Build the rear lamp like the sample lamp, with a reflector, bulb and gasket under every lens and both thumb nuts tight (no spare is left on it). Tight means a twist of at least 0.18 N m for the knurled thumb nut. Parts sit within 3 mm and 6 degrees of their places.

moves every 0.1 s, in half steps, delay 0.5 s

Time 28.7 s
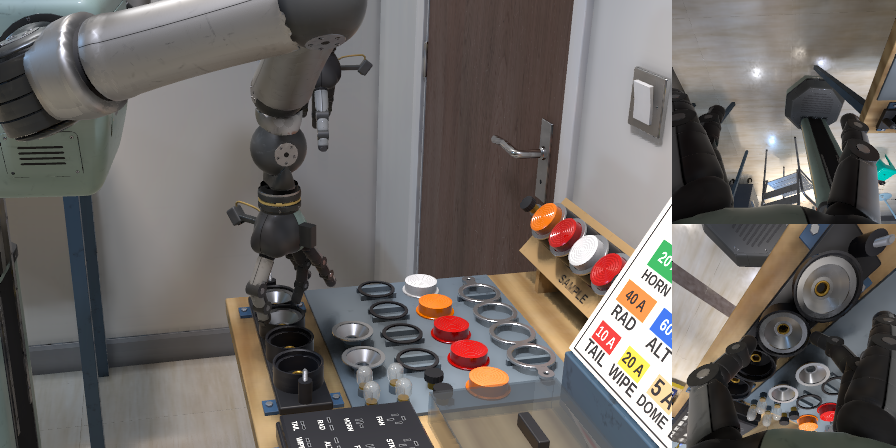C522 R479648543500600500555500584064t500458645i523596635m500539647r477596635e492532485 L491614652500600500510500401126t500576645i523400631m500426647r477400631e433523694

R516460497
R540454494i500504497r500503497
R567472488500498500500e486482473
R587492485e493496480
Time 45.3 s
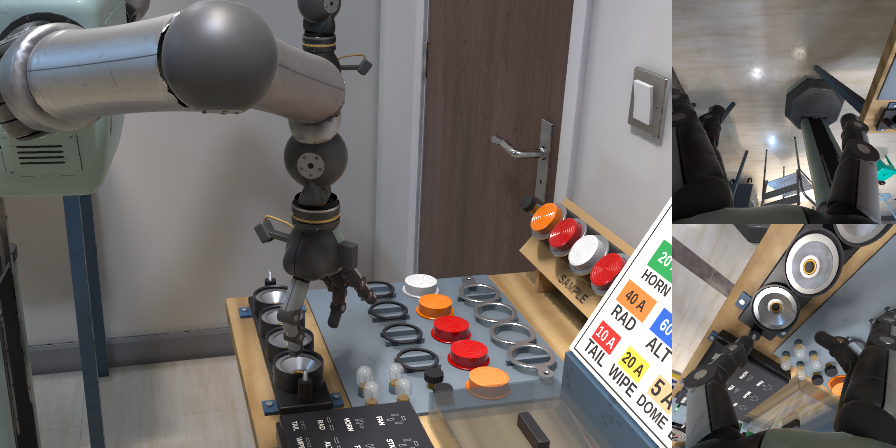C522 R493640509499600500554500584069t500456645i523598633m500542647r477601630e472539445 L491614652500600500510500401126t500576645i523400631m500426647r477400631e433523694

R526500494500504498500t500505500m500495500e504494506
R549500489500508500500t500509500m500491500
R561504488500510500500t500511500m500489500
R561512488500508500500t500512500m500488500
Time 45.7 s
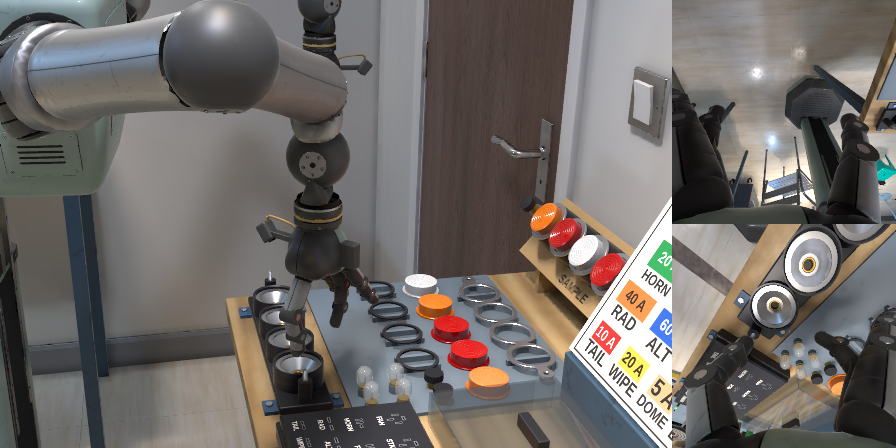C522 R492640509500600500554500584069t500456645i523598633m500542647r477601630e472539445 L491614652500600500510500401126t500576645i523400631m500426647r477400631e433523694

R542524493500506498500t500512500m500489500
R520532497500506498500t500503499i500499500m500495499r500501499
R504524500t500501500i500501499m500499500r500502498
R498508500t500502500m500498500
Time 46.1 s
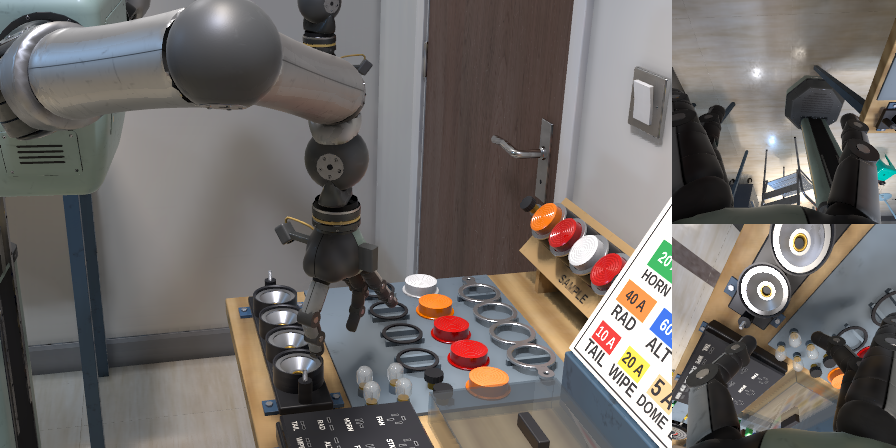C522 R502640507500600500558500581055t500462645i523601630m500535647r477601631e473539446 L491614652500600500510500401126t500576645i523400631m500426647r477400631e433523694

Rt500502500m500498500
Rt500503499i500501499m500496499r500500499
R498500500t500502500i500502498m500499500r500502498
R498514500t500502500m500497500
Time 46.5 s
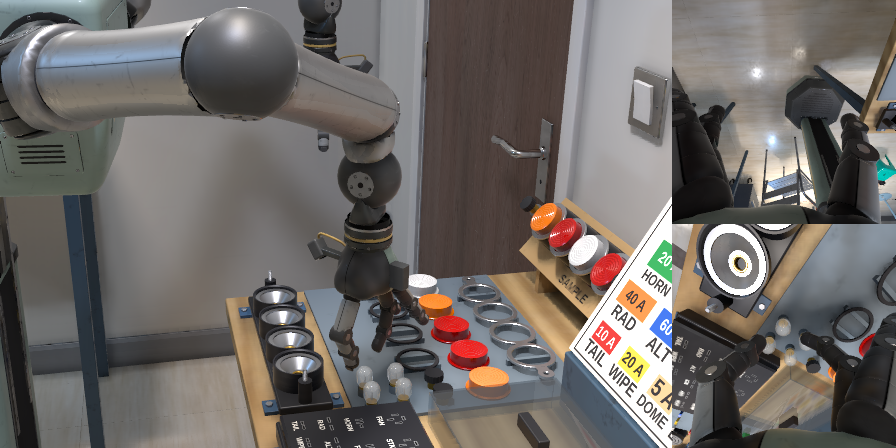C522 R508646506500600500561500579038t500470645i523599632m500526646r477600631e476542448 L491614652500600500510500401126t500576645i523400631m500426647r477400631e433523694

R498526500t500502500i500501499m500497500r500502498
R498526498t500499500i500503497m500501500r500504496e508508507
R498518498t500501500i500504496
R500508498i500504496r500504496
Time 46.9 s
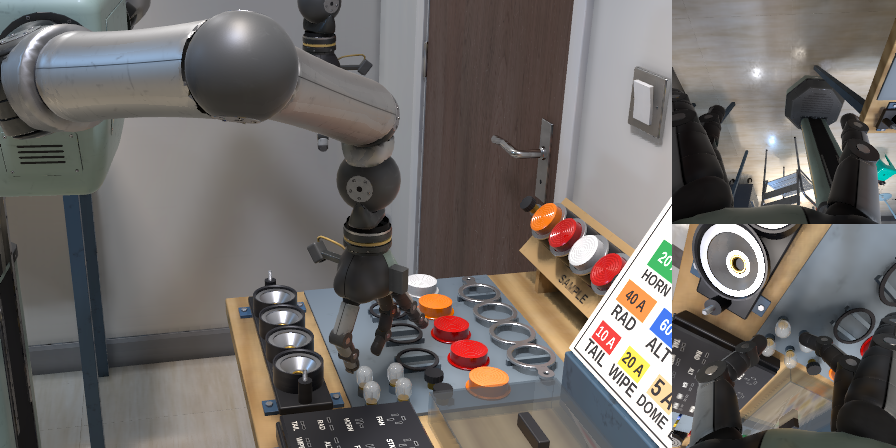C522 R508646506500600500561500579034t500472644i523600632m500524646r477598633e476542448 L491614652500600500510500401126t500576645i523400631m500426647r477400631e433523694

R498504498
R498502498
hold
hold
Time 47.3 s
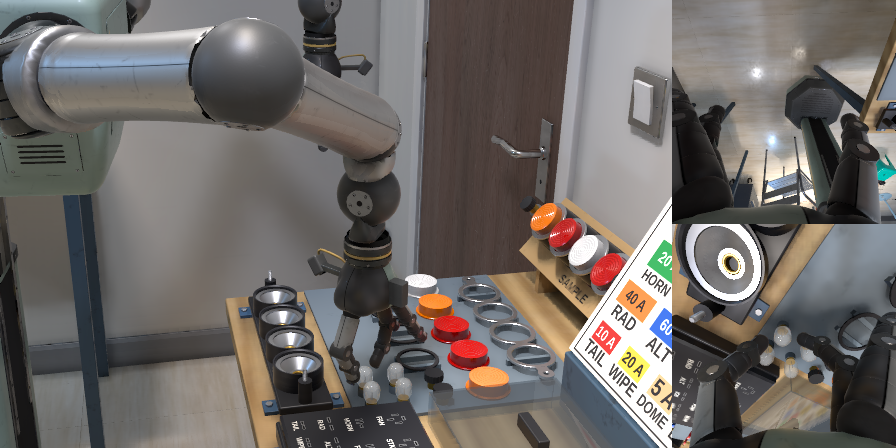C522 R508652506500600500561500579033t500473645i523599632m500523646r477598633e477544449 L491614652500600500510500401126t500576645i523400631m500426647r477400631e433523694

Rr500504496
Rm500499500r500505495
Rt500504500m500496500
hold
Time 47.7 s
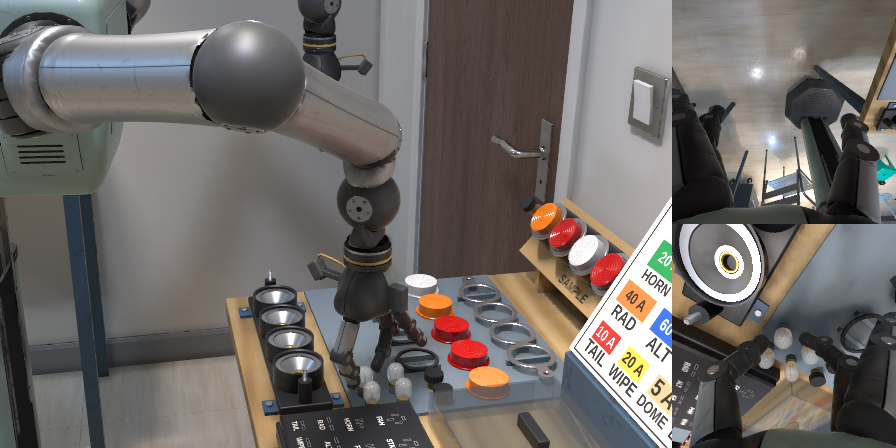C522 R508652506500600500561500579033t500474644i523599632m500525646r477597634e477545449 L491614652500600500510500401126t500576645i523400631m500426647r477400631e433523694

Rm500496500
Rt500504500m500496500
Rt500504500m500496500
Rm500496500
Rt500504500m500496500
Rt500504500m500496500
Rt500499500m500501500
Rt500502499i500502498m500496498r500503497
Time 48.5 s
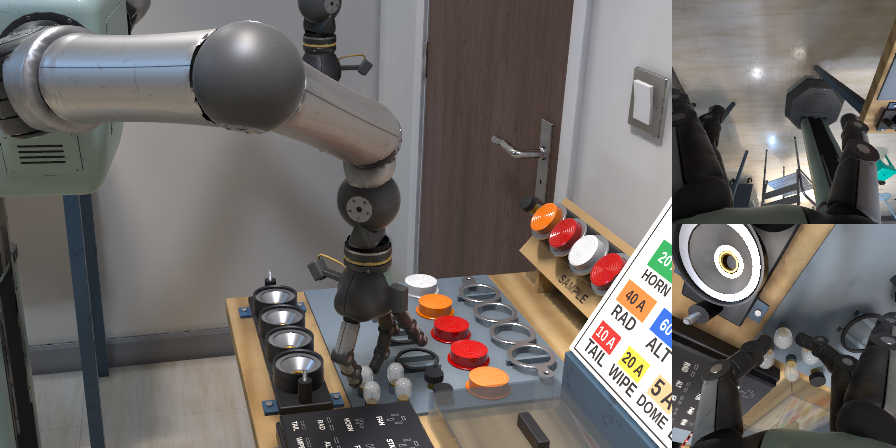C522 R508652506500600500561500579022t500479644i523599632m500519646r477598633e477545449 L491614652500600500510500401126t500576645i523400631m500426647r477400631e433523694

Ri500500499r500501499
Rt500503499i500499501m500495498r500500499
Rm500496499r500500499
Ri500500499r500501499
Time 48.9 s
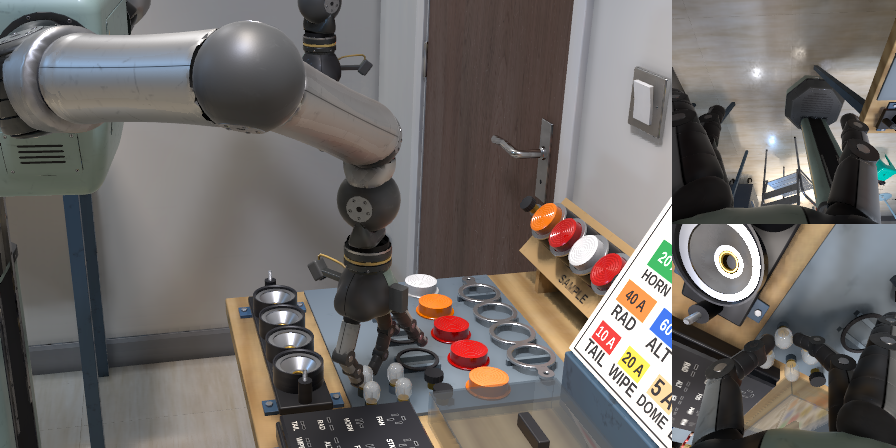C522 R508652506500600500561500579018t500481645i523599632m500517647r477598633e477545449 L491614652500600500510500401126t500576645i523400631m500426647r477400631e433523694

Rr500502499
Ri500499500
Ri500496503
hold
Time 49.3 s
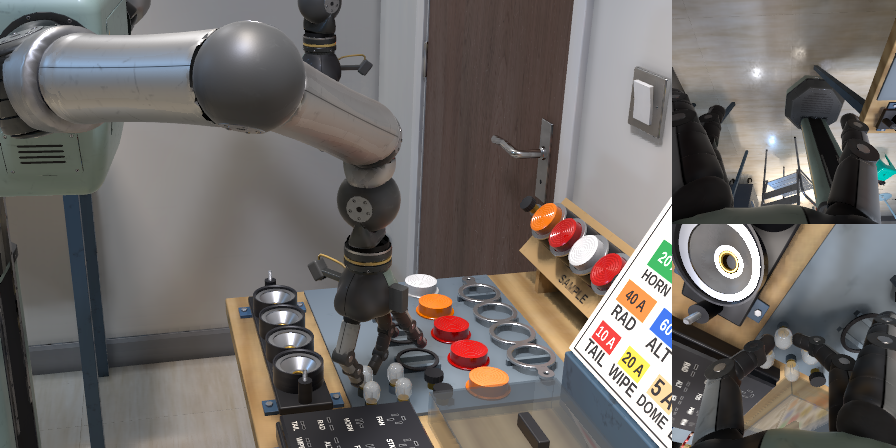C522 R508652506500600500561500579017t500481644i523596635m500516646r477594636e477545449 L491614652500600500510500401126t500576645i523400631m500426647r477400631e433523694

R498494500
R498468500
R498442502i500499501r500499501
R493432510
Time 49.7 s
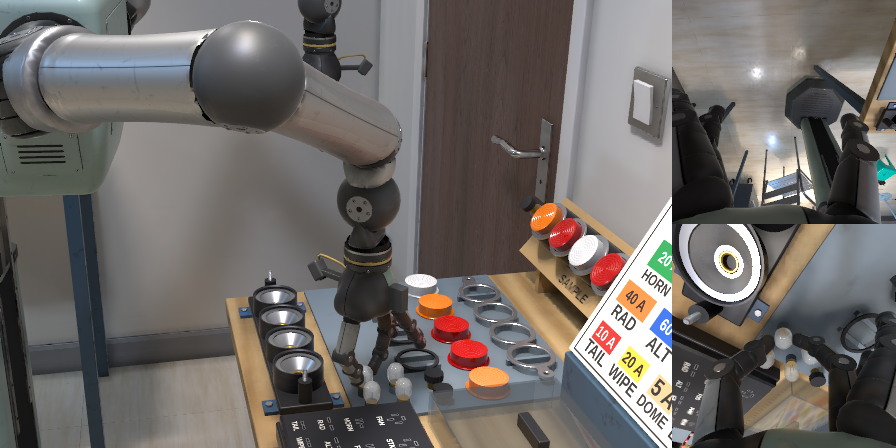C522 R508652506500600500561500579017t500481644i523595635m500516646r477596635e477545449 L491614652500600500510500401126t500576645i523400631m500426647r477400631e433523694

R482438525
R463458554e516470531
R449478581e533476554
R440494596e546486569
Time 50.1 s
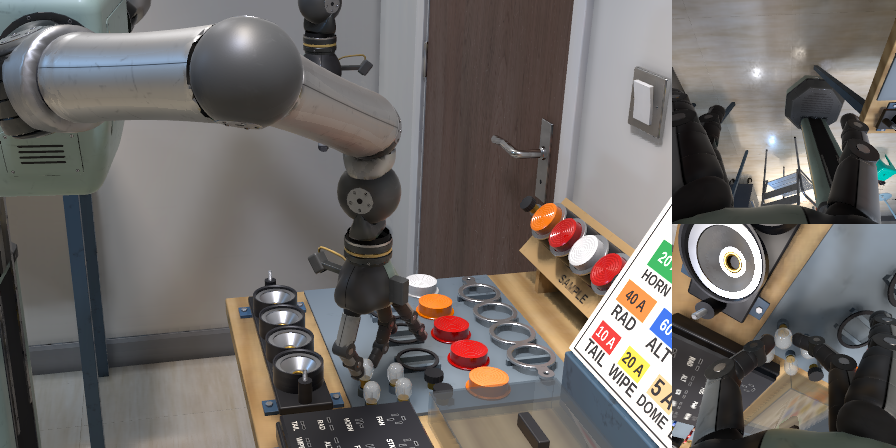C522 R508646506500600500561500579017t500481644i523592638m500516646r477596635e476542448 L491614652500600500510500401126t500576645i523400631m500426647r477400631e433523694

R438500598e549492577
R440502594e545496583
R441502590e542498588
R439500590e538498594
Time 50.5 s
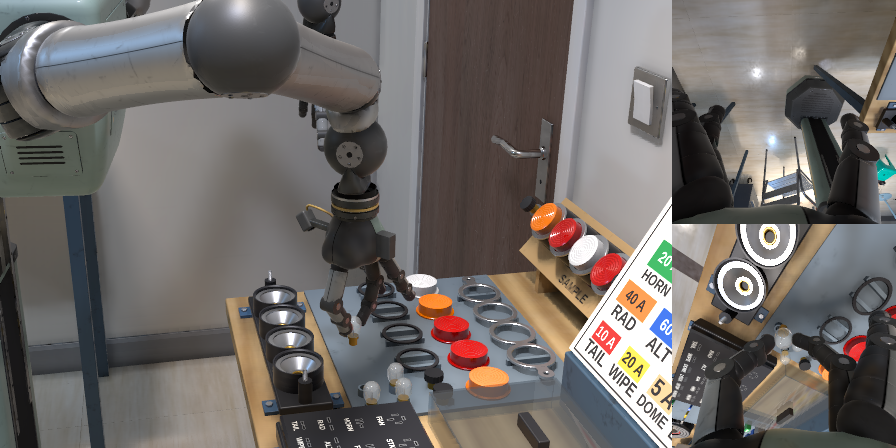C522 R501637517501600500561500579017t500481644i523591638m500516646r477595636e478536454 L491614651500600500510500401126t500576645i523400631m500426647r477400631e433523694

R439500590e532500600
R443508586e528506600
R451516575e522514591
R471524546
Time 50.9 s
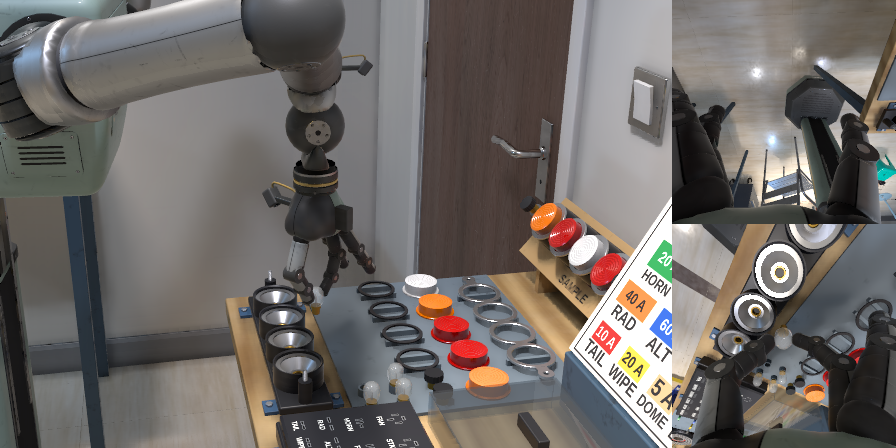C522 R489637538500600499561500579017t500481644i523591638m500516646r477595636e488534472 L491614652500600500510500401126t500576645i523400631m500426647r477400631e433523694

R487532519
R496526502
R500518496
R500510498
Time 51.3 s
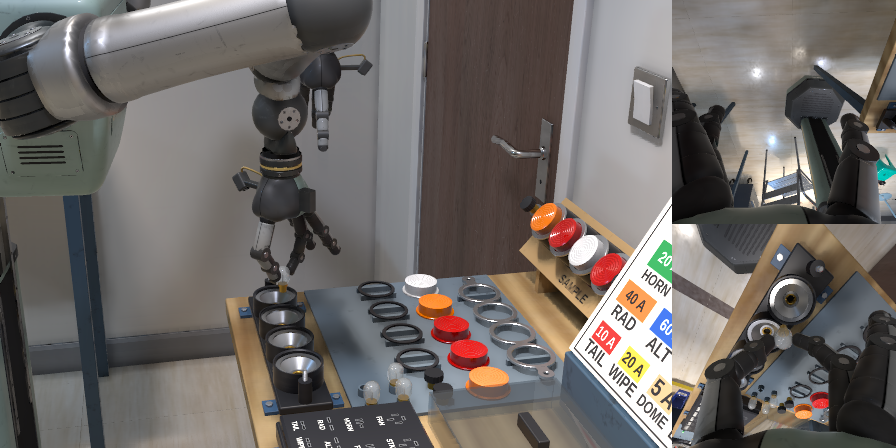C522 R477639557500600499561500579017t500481644i523591638m500516646r477595636e495535494 L491614652500600500510500401126t500576645i523400631m500426647r477400631e433523694

R498506498
R496502498
hold
hold
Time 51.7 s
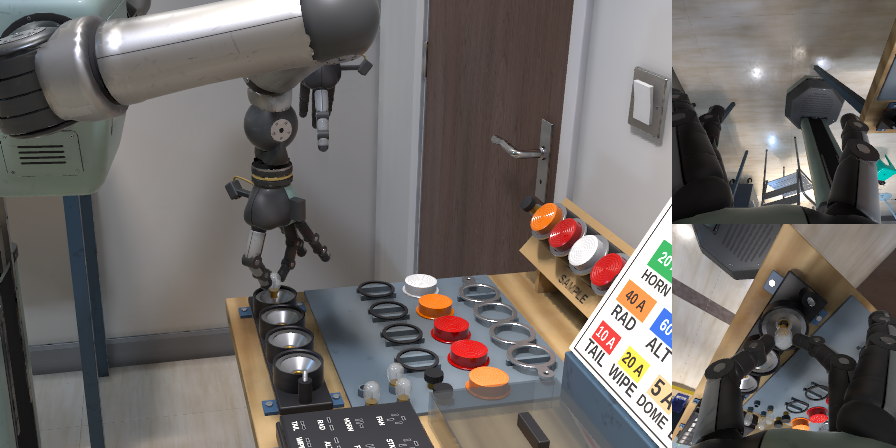C522 R475645560500600500561500579017t500481644i523591638m500516646r477595636e496540498 L491614652500600500510500401126t500576645i523400631m500426647r477400631e433523694

hold
hold
hold
R498504498
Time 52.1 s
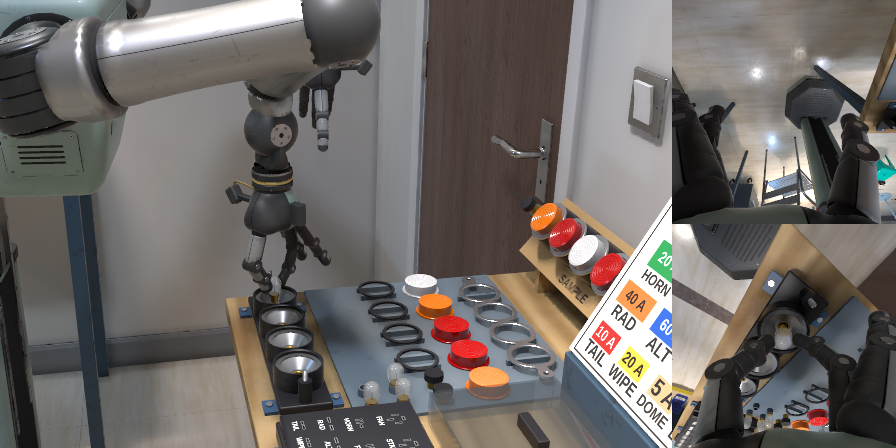C522 R475646560500600500561500579017t500481644i523591638m500516646r477595636e496540498 L491614652500600500510500401126t500576645i523400631m500426647r477400631e433523694

R498508498
R498510498
R500510500
R500510500
R498510498
R498510498
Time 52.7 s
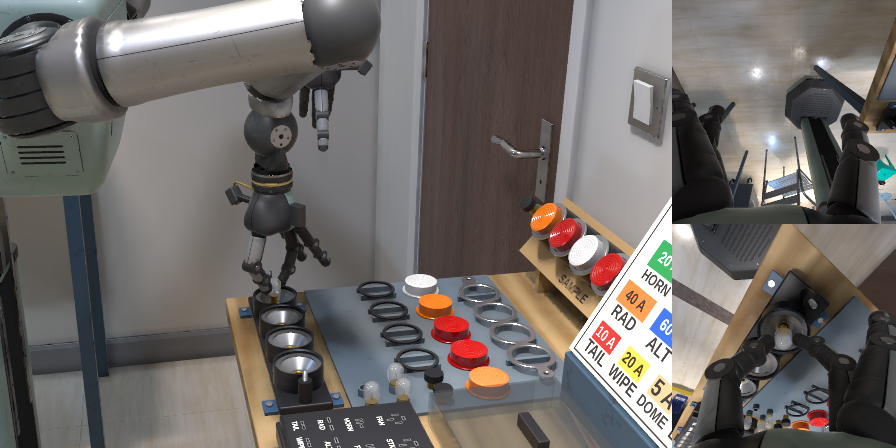C522 R475647560500600500561500579017t500481644i523591638m500516646r477595636e497541499 L491614652500600500510500401126t500576645i523400631m500426647r477400631e433523694

R498508498
R498506498
hold
hold
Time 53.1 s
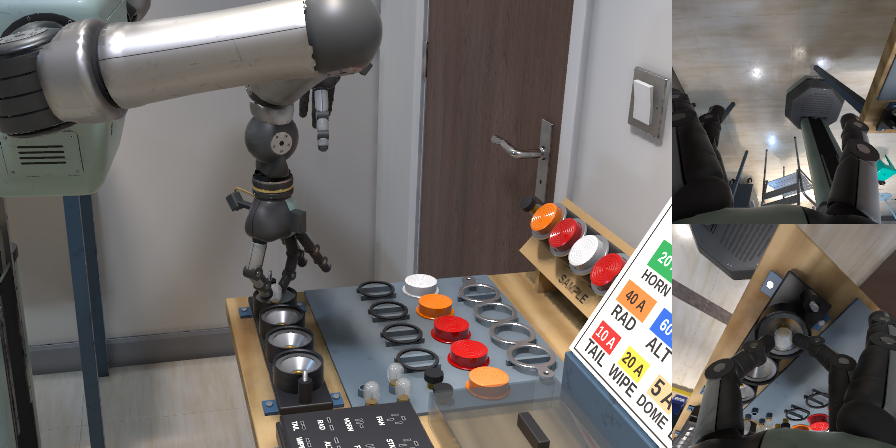C522 R475649560500600500561500579017t500481644i523591638m500516646r477595636e497543499 L491614652500600500510500401126t500576645i523400631m500426647r477400631e433523694

R498498498
hold
hold
hold
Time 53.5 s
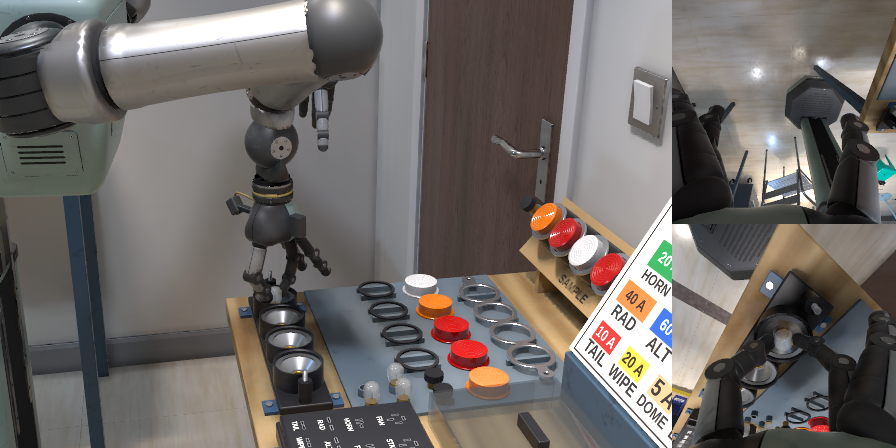C522 R475650560500600500561500579017t500481644i523591638m500516646r477595636e497544499 L491614652500600500510500401126t500576645i523400631m500426647r477400631e433523694

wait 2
Rt500502500m500498500
Rt500501500m500499500
Rt500499500m500501500
hold
Rt500498500m500502500
Rt500498500m500502500
Rt500493500i500501499m500507500
Rt500492500i500506496m500509500r500504497
Rt500491501i500508494m500510501r500505495
Rt500490501i500509493m500511502r500505496
R498502498t500490502i500506495m500511503
Rt500490502i500504496m500511503r500504497
R500486494500502500500t500490502m500512503r500504496
